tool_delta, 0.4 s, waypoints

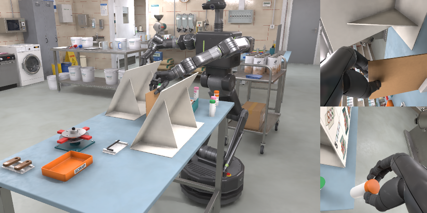R -90 338 1970, 0 100 0, -78 0 -63, 23, tips 15 28 124, 24 65 125, 6 66 126, -10 43 56, -22 42 51. L -31 359 1394, -46 61 -65, 85 8 -52, 0, tips 15 -40 124, 24 -52 126, 6 -53 125, -10 -40 64, -21 -39 58. Base. Camera 1380, 0 30 95, 100 1 0

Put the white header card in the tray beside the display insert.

R500500499500500501486t501517495i499494498m500491496r500498501l500500500 L498500499t503477490i497512495m499510495r500500495l501500496 B500500500
